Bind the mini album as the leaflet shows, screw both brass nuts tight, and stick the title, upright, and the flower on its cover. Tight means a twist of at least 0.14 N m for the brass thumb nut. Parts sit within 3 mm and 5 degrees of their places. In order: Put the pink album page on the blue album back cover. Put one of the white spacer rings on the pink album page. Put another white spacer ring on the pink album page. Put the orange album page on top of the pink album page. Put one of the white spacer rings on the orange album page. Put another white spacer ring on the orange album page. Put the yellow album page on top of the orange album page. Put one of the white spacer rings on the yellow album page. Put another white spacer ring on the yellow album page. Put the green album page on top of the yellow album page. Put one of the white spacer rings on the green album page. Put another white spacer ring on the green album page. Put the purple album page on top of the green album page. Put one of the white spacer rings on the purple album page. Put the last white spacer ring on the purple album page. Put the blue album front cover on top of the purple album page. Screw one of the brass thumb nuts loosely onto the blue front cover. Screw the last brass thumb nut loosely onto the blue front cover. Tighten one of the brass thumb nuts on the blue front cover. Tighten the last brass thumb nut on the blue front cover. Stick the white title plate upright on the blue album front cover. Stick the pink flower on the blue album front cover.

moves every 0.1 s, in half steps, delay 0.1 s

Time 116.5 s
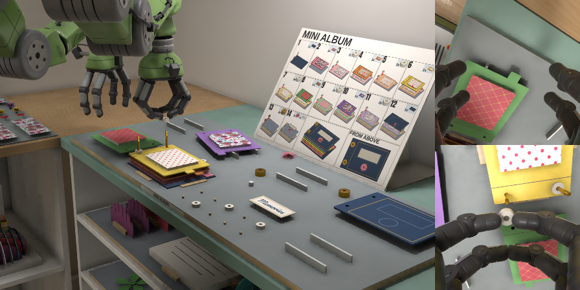C519 R469598575500600500411500454009t518487631i518512631m482506630r482494630e460537498 L432600611500600500546500589086t518551647i518449647m482449647r482551647e403556542

R502518494
R500516496
R500514498
R498512498
R500508498
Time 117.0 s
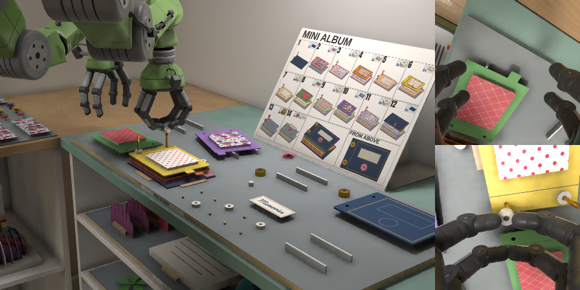C519 R470604574500600500411500454009t518487631i518512631m482506630r482494630e460539498 L432600611500600500546500589086t518551647i518449647m482449647r482551647e403556542

hold
hold
hold
R498518498
R498534498
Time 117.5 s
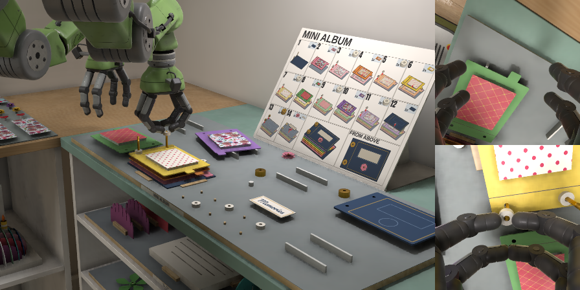C519 R470605575500600500411500454009t518487631i518512631m482506630r482494630e460539498 L432600611500600500546500589086t518551647i518449647m482449647r482551647e403556542

R500536496
R500526498
R500514496
hold
hold
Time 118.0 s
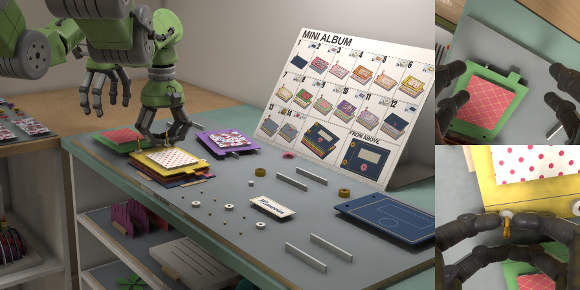C519 R470612574500600500411500454009t518487631i518512631m482506630r482494630e460540498 L433600611500600500546500589086t518551647i518449647m482449647r482551647e403556542

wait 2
Rt500504498i500494497m500496498r500504498 Lt500502500i500498500m500498500r500502500
Rt500501499i500498499m500498499r500502499 Lt500508500i500492500m500493500r500507500
Rt500499500i500501500m500501500r500499500 Lt500513500i500487500m500487500r500513500
Rt500498500i500502500 Lt500513501i500484500m500484500r500516500
Rt500497500i500503500m500502500r500498500 Lt500512500
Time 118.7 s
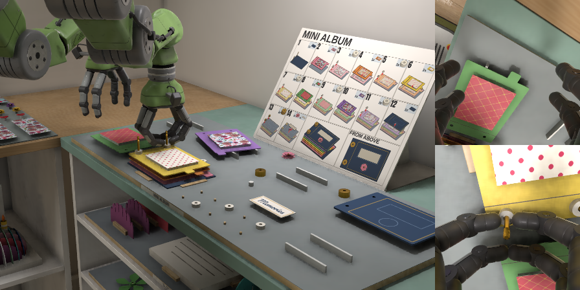C519 R470612574500600500411500454009t518487631i518512631m482507630r482493630e460540498 L432600611500600500546500589105t518560647i518440647m482440647r482560647e403556542

Rt500495500i500506500m500508500r500491500 Lt500506500
Rt500494499i500507499m500511500r500488500
Rt500496500i500505500
hold
hold
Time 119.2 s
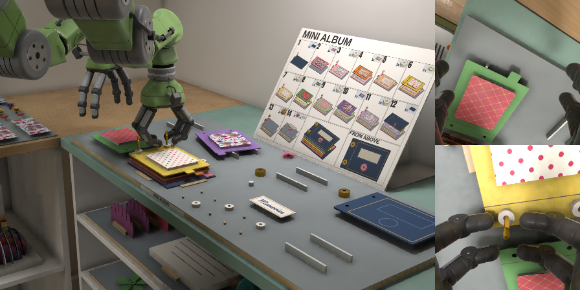C519 R470612574500600500411500454023t518480631i518519631m482517630r482482630e460540498 L432600611500600500546500589122t518569647i518431647m482431647r482569647e403556542

hold
hold
R500494498
R500474498
R500452496 L500496496
R504440482 L506484488500504500500
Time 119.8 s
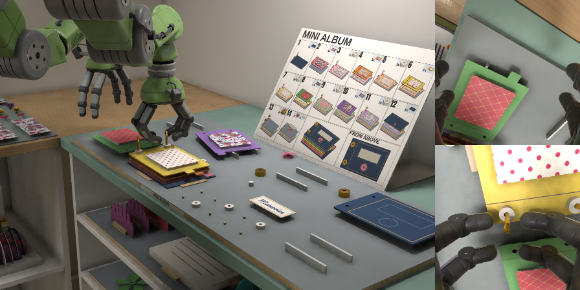C519 R470609574500600500411500454024t518480631i518520631m482519630r482481630e460540498 L432600611500600500546500589122t518569647i518431647m482431647r482569647e403556542

R512442460 L512474478500512500500
R522462430 L522476464500534500500
R533484404 L532486450500554500500
R537498392m500501501 L540500440500558498500
R537502392 L542510438500548498500
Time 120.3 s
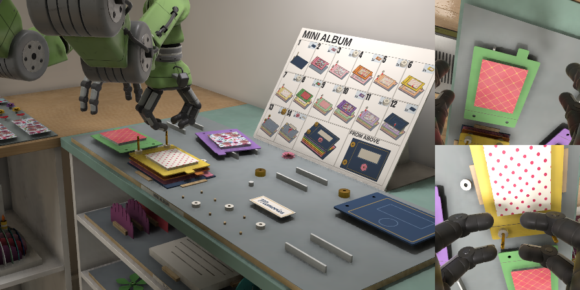C519 R475599559500600501411501454024t518480631i518520631m482519630r482481630e461545485 L438596603500600500569500572122t518569647i518431647m482431647r482569647e403555538

R537504392 L536516446500528500500
R537502392 L528518458
R537502392 L514512476
R537502392
R537502392
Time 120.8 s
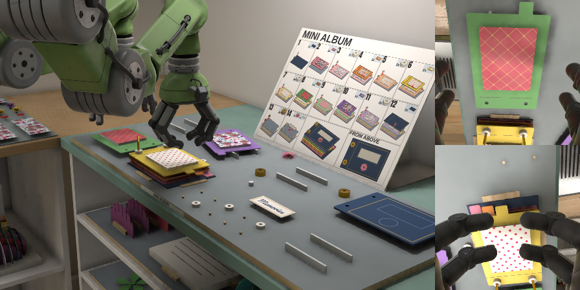C519 R485599531500600501411501454024t518480631i518520631m482519631r482481630e459551461 L445600593500600500580500559122t518569647i518431647m482431647r482569647e402557532

R537502392
R537504392
R535502396
R531502406
R525502424
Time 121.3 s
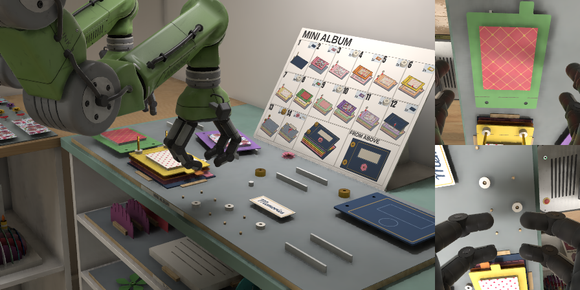C519 R494600504500600501411501454024t518480631i518520631m482519631r482481630e452551442 L445600593500600500580500560122t518569647i518431647m482431647r482569647e402557532

R514502456
hold
hold
R498500498
L500502498
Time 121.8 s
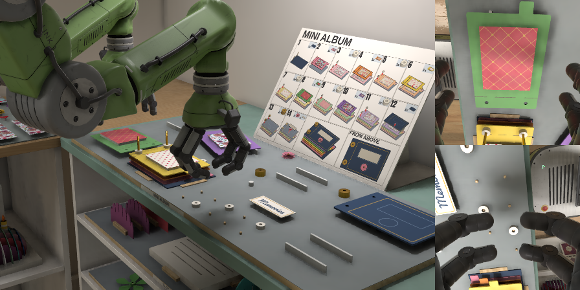C519 R497600496500600500411500454024t518480631i518520631m482519631r482481630e448550437 L445600593500600500580500560122t518569647i518431647m482431647r482569647e402557532

L500520498
L500542496498500500500
L498552496
L498550498
L498542498
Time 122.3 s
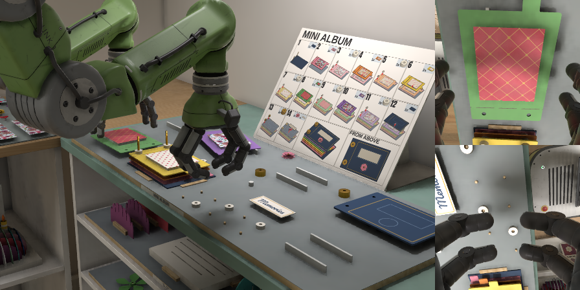C519 R497600496500600500411500454024t518480631i518520631m482519631r482481630e448550437 L445609592500600499580501560122t518569647i518431647m482431647r482569647e401559532

L500534498
L500520498
hold
L498498498
hold
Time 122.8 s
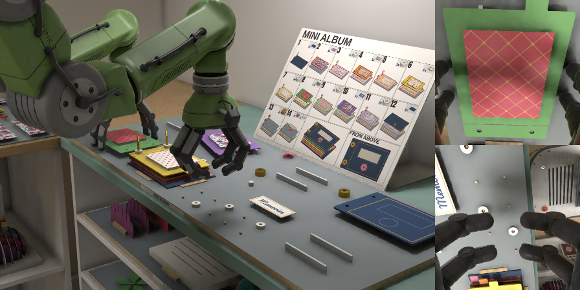C519 R497600496500600500411500454024t518480631i518520631m482519631r482481630e448550437 L446615592500600499580501560122t518569647i518431647m482431647r482569647e401560531

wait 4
L498498500
hold
hold
hold
Lt500494500i500505500m500505500r500496500
Lt500488500i500511500m500510500r500490500
Lt500488500i500512500m500511500r500489500
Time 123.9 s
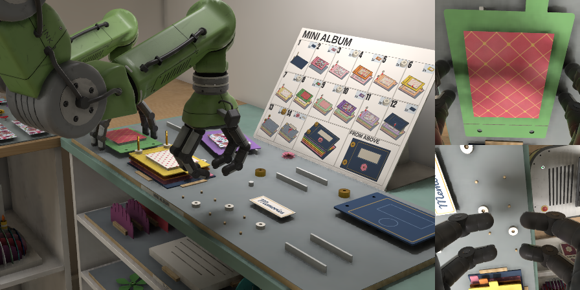C519 R497600496500600500411500454024t518480631i518520631m482519631r482481630e448550437 L445615592500600499580501560116t518566647i518434647m482434647r482567647e401560531

Li500504499m500509499r500490499
Lt500502501i500504501m500503501r500499501
Lt500497502i500513503m500511503r500492503
Lt500491502i500522503m500519503r500484503
Lt500488501i500519502r500481502
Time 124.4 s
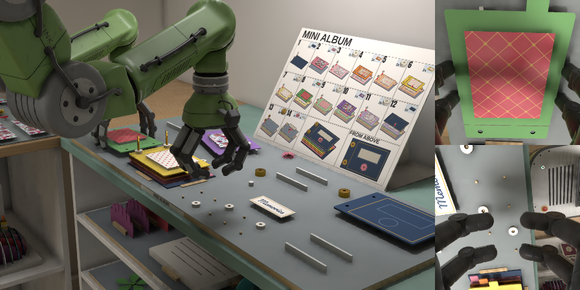C519 R497600496500600500411500454024t518480631i518520631m482519631r482481630e448550437 L445615592500600499580501560106t518562648i518440647m482440647r482562647e401560531

Lt500488502i500516502m500515502
Lr500481502
Li500517502m500515502
hold
L498496498m500517502
L498488498
L498482498
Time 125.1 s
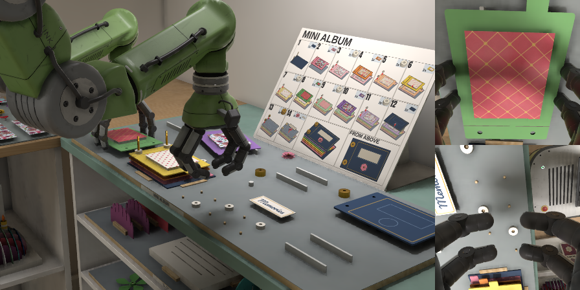C519 R497600496500600500411500454024t518480631i518520631m482519631r482481630e448550437 L445614592500600499580500560105t518561648i518441647m482441648r482561648e401560531

L498480498
L500482498
L500490500
hold
hold
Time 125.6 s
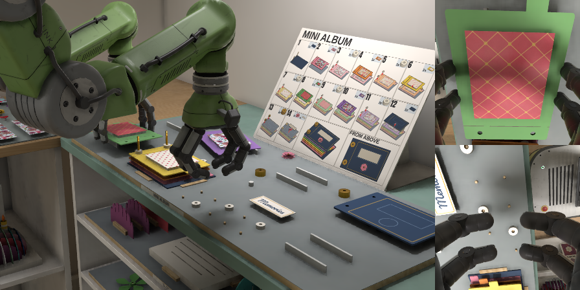C519 R497600496500600500411500454024t518480631i518520631m482519631r482481630e448550437 L445611592500600499580500560105t518561648i518441647m482441648r482561648e401560531

hold
L500474496498500500500
L502450494498498500500
L508444488498484500500
L512454478496468500500
L516470472496448500500
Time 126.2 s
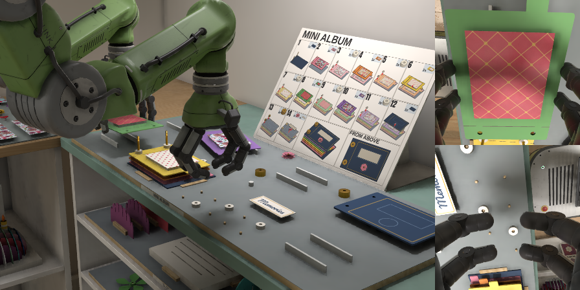C519 R497600496500600500411500454024t518480631i518520631m482519631r482481630e448550437 L446603591500600498577501563105t518561648i518441647m482441648r482561648e402558532

L518484470498434502500
L522494468498428502500
L524498466498426502500
L522498464500424502500
L522498464500424502500
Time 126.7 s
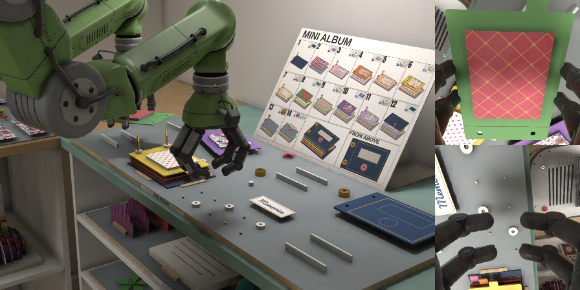C519 R497600496500600500411500454024t518480631i518520631m482519631r482481630e448550437 L452599583500600497530503595105t518561648i518441648m482441648r482561648e401554530

L524498464500426502500
L524500464498426502500
L522500464498426502500e498494494
L522498466500426502500e498496494
L524498466500424500500
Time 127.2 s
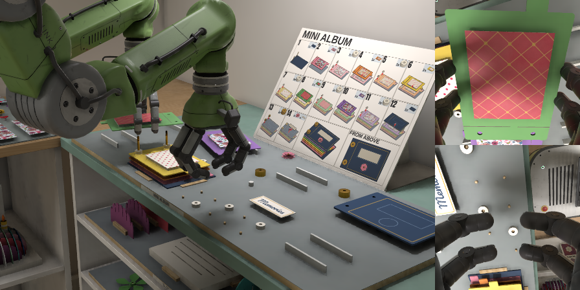C519 R497600496500600500411500454024t518480631i518520631m482519631r482481630e448550437 L458599574500600497463503593105t518561648i518441648m482441648r482561648e400551528

L524500464498424500500
L522500464498426502500
L522498464500426502500
L524498464500426502500
L524498464498426502500
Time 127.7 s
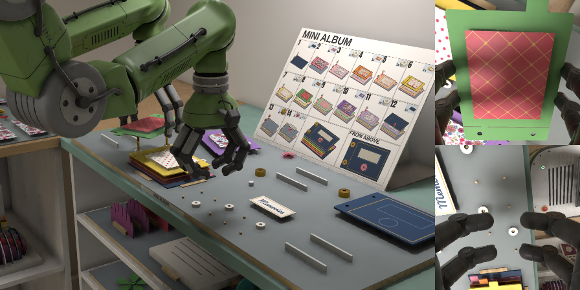C519 R497600496500600500411500454024t518480631i518520631m482519631r482481630e448550437 L465599565500600497412501548105t518561648i518441648m482441648r482561648e400548526

L524498464498426500500
L522500464500424500500
L522500464500424502500
L522500464498426502500
L524500464498432500500e510496500
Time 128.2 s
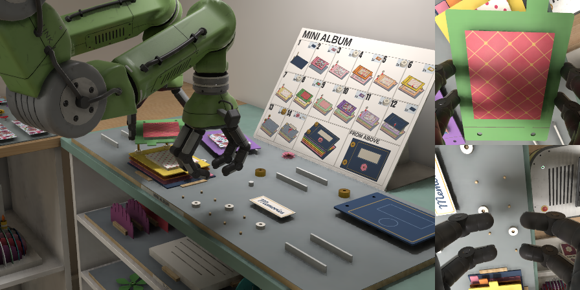C519 R497600496500600500411500454024t518480631i518520631m482519631r482481630e448550437 L471599556500600497402499481105t518561648i518441648m482441648r482561648e401545526

L526502462500442500500
L530506458500464500500
L528508456
L518504470
hold
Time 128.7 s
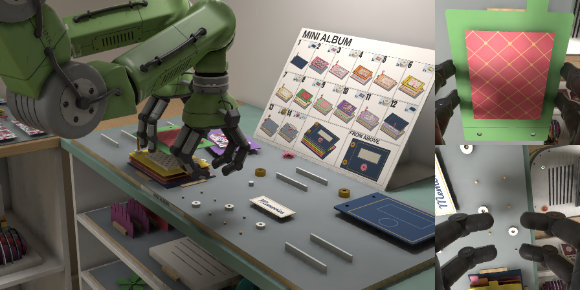C519 R497600496500600500411500454024t518480631i518520631m482519631r482481630e448550437 L479600545500600497418499443105t518561648i518441648m482441648r482561648e405544526

hold
hold
hold
L498500500
hold
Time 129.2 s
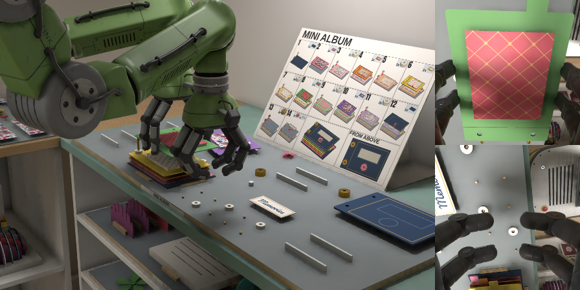C519 R497600496500600500411500454024t518480631i518520631m482519631r482481630e448550437 L480600544501600497418499443105t518561648i518441648m482441648r482561648e405544526

hold
L498498500
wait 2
L490500512
L482502524498500500500
L476502530
L478502528498500500500
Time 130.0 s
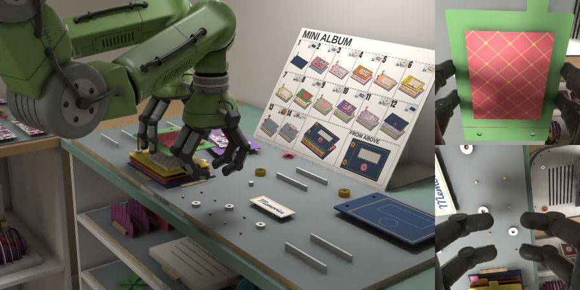C519 R497600496500600500411500454024t518480631i518520631m482519631r482481630e448550437 L478601547501600496418498443105t518561648i518441648m482441648r482561648e404544526

L486500518
hold
hold
hold
hold
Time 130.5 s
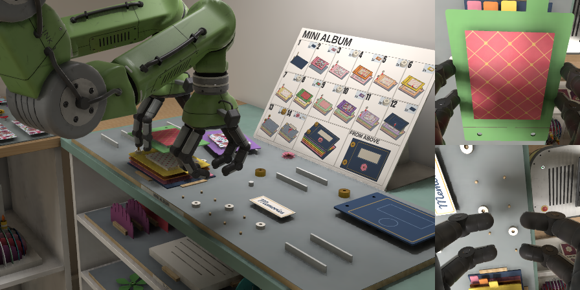C519 R497600496500600500411500454024t518480631i518520631m482519631r482481630e448550437 L475601551501600495418498443105t518561648i518441648m482441648r482561648e403544526

L498504500
L498510500
L498512498
L498510498500500498500
hold
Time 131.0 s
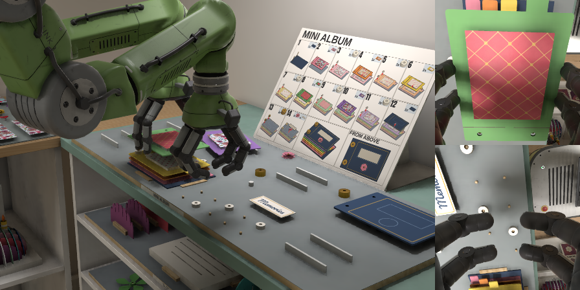C519 R497600496500600500411500454024t518480631i518520631m482519631r482481630e448550437 L475603551500600495418498443105t518561648i518441648m482441648r482561648e403544526

hold
L500500498
hold
L498502500
L498514500
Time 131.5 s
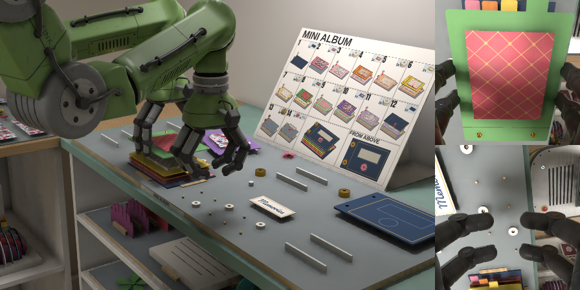C519 R497600496500600500411500454024t518480631i518520631m482519631r482481630e448550437 L475604551501600495418498443105t518561648i518441648m482441648r482561648e403545526

L498528500
L498530498m500515501r500481502
L498522498
L498512498
hold
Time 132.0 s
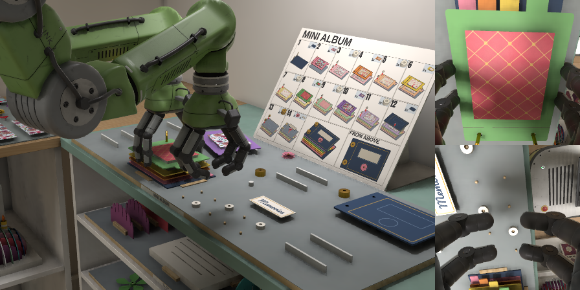C519 R497600496500600500411500454024t518480631i518520631m482519631r482481630e448550437 L475610551501600495418498443105t518561648i518441648m482441648r482561648e402547526

hold
L498500500t500492501i500513502m500512502r500486502
Lt500497501i500504501m500504501r500495501
Lt500501500i500499500m500499500r500501500
Lt500502500i500499500m500499500
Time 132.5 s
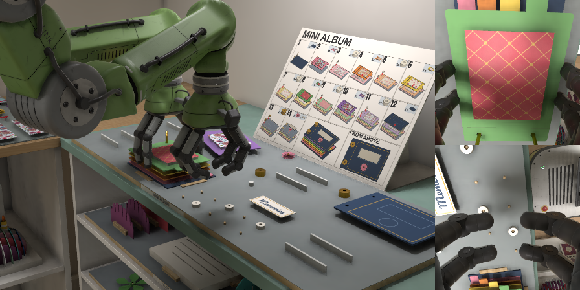C519 R497600496500600500411500454024t518480631i518520631m482519631r482481630e448550437 L475610551501600495418498443106t518561648i518440648m482440647r482561648e402547526

Lt500502500i500499500m500499500r500502500
Lt500502500i500498500m500498500r500502500
Lt500505499i500494500m500494500r500506500
Lt500505499m500494500r500506500
Li500495499r500504499
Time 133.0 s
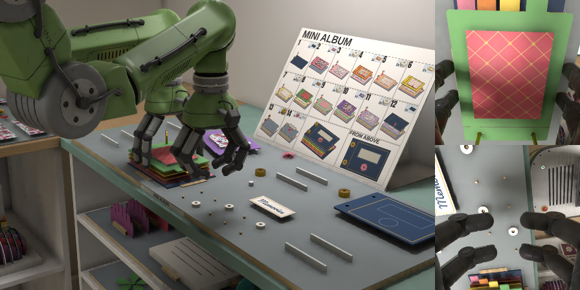C519 R497600496500600500411500454024t518480631i518520631m482519631r482481630e448550437 L475610551501600495418498443113t518565648i518436647m482436647r482565647e402547526

Lm500498499
R498502502
R490508512
R480514524 L500496498m500499500
R470522540 L500476498
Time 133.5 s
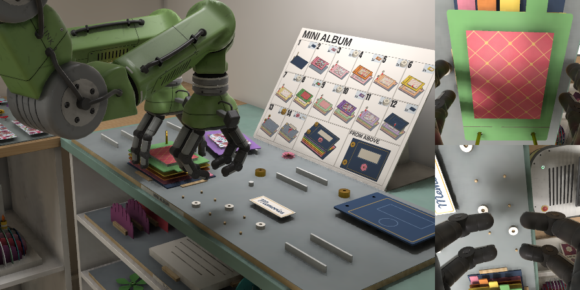C519 R496601497500600500411500454024t518480631i518520631m482519631r482481630e449551438 L475610551501600495418498443122t518569647i518431647m482432646r482569647e402547526

R466528548 L498454502
R468526544 L494436516
R474520532 L492432534500502500500
R484510518 L486452564500506502500
L481480592502508502500
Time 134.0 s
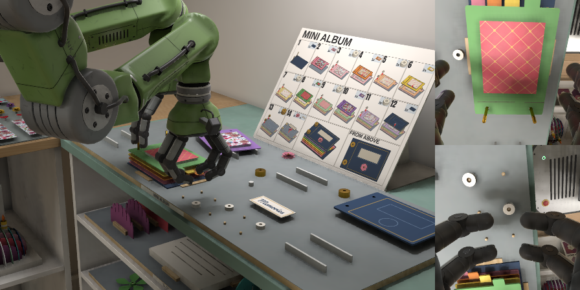C519 R489607508501600500411500454024t518480631i518520631m482519631r482481630e452554441 L474598554502600495417499444122t518569647i518431646m482431647r482569647e403543527

Re500498500 L477496606502510500500e526510530
L477498608502510500500
L477498608504508500500
L477498608504508500500
L477500608504510500500
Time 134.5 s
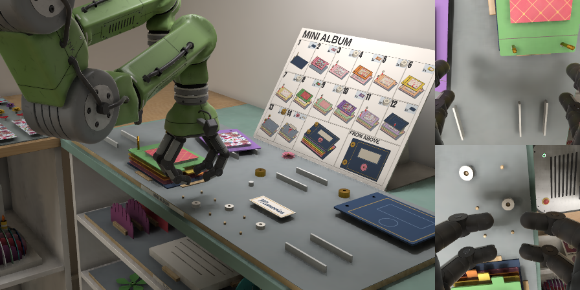C519 R488607508500600500411500454024t518480631i518520631m482519631r482481630e452554441 L469596581501600496413499451122t518569647i518431646m482431647r482569647e410543535

L477500608504510500500
L479500608504508500500
L479498608504508500500
L477498608504510502500
L477498608506510500500
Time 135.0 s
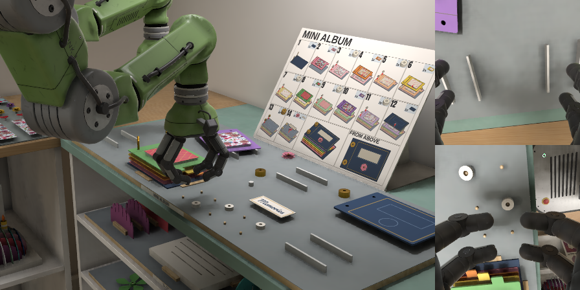C519 R488607508500600500411500454024t518480631i518520631m482519631r482481630e452554441 L464596610501600497409499458122t518569647i518431646m482431647r482569647e417541551

L479498608506508500500
L479500608504508500500
L479506606504508500500
L479512602504508500500
L483516582
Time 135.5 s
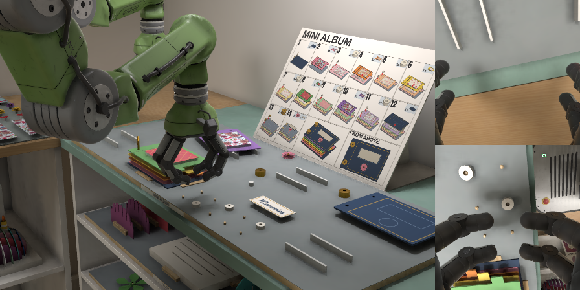C519 R488607508500600500411500454024t518480631i518520631m482519631r482481630e452554441 L458597639500600498406499465122t518569647i518431646m482431647r482569647e422534572

L490516560
L494510530
hold
hold
hold
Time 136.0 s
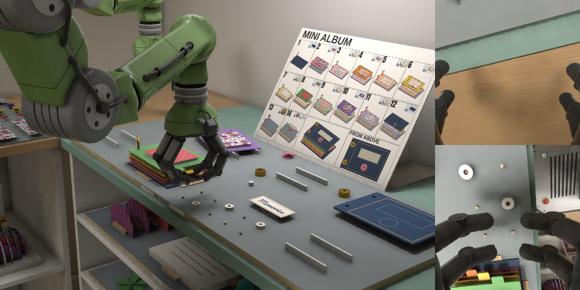C519 R488608509500600500411500454024t518480631i518520631m482519631r482481630e452554441 L456600653500600499406499467122t518569647i518431646m482431647r482569647e423527583

L500498498
hold
R500508498
R500524498
R498534498
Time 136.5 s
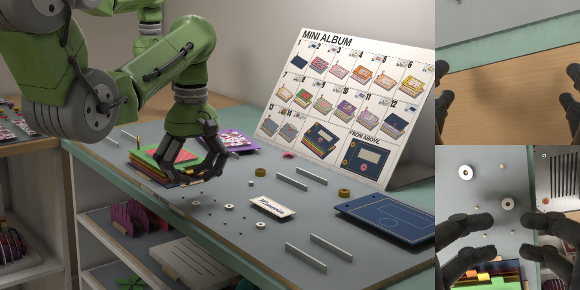C519 R488608508500600500411500454024t518480631i518520631m482519631r482481630e452554441 L456600653500600499406500467122t518569647i518431646m482431647r482569647e423527583

R498536498
R500532498
R500528496
R500520498
hold
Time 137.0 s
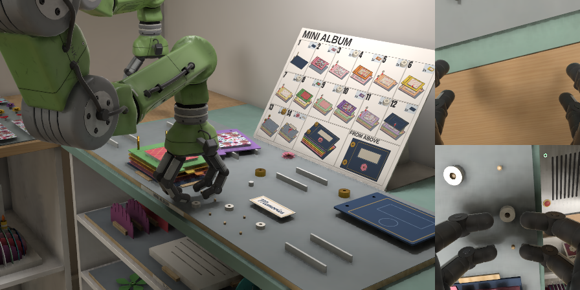C519 R488617508500600500411500454024t518480631i518520631m482519631r482481630e452556440 L456600653500600500406500467122t518569647i518431646m482431647r482569647e423527583

hold
R498500496
hold
Rt500506500i500495500m500495500r500505501
hold
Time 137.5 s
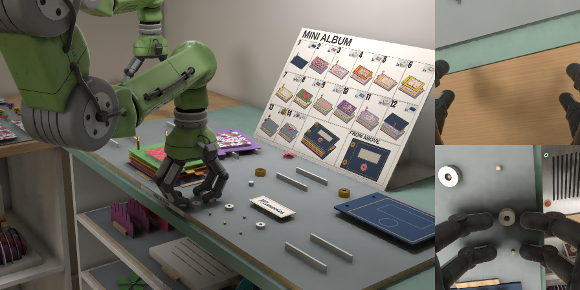C519 R488618508500600500411500454024t518480631i518520631m482519631r482481630e451556440 L456600653500600500406500467122t518569647i518431646m482431647r482569647e423527583

Ri500495500m500494500
Rt500503500i500494500m500494500r500506500
Rt500503500i500495500m500494500r500506500
Ri500494500m500494500r500506500
Rt500499499i500499499m500494499r500506499
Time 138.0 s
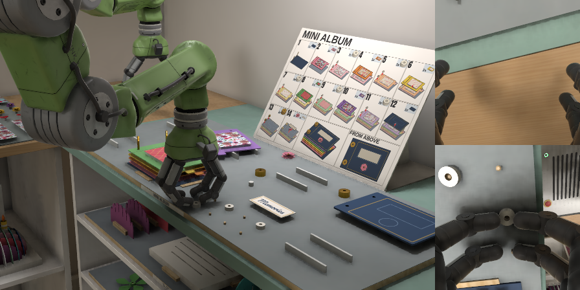C519 R488618509500600500411500454010t518487631i518513631m482512631r482488631e451556440 L456600653500600500406500467122t518569647i518431646m482431647r482569647e424527583

Rm500494499r500506499
Rt500502498i500496497m500498498r500502498
Rt500505498i500493497m500496497r500504497
Rt500506498i500492497m500495496r500505496
Rt500505498
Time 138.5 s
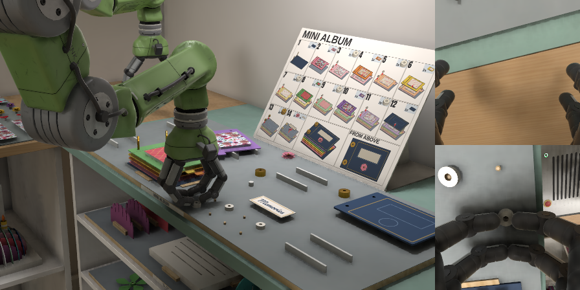C519 R488618508500600500411500454009t518487630i518512630m482507630r482493630e451556440 L456600653500600500406500467122t518569647i518431646m482431647r482569647e424527583

Ri500492496
R500494498
R500482498
R500466498
R500448498
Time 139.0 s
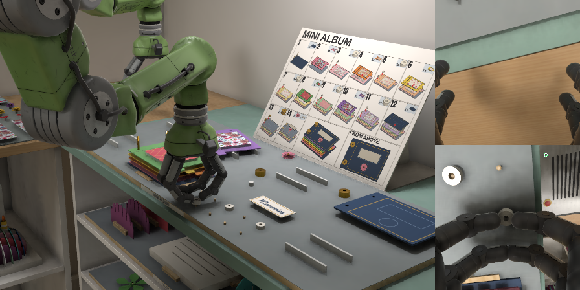C519 R488616508500600500411500454009t518487631i518512631m482506629r482494629e451556440 L456600653500600500406500467122t518569647i518431646m482431647r482569647e424527583

R498432500
R498418506
R490428532
R480454568
R471478596
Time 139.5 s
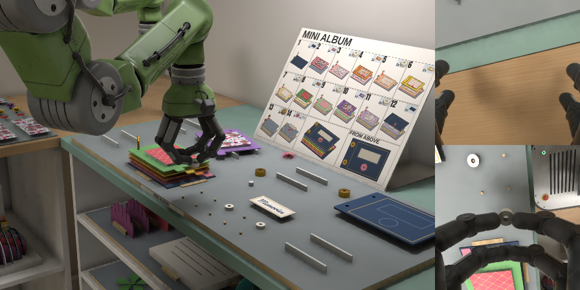C519 R487599513501600501411501454009t518487631i518512631m482506629r482494629e453552443 L456600652500600500406500467122t518569647i518431646m482431647r482569647e424527583

R469490608
R467496610
R467498608
R467498608
R467498608
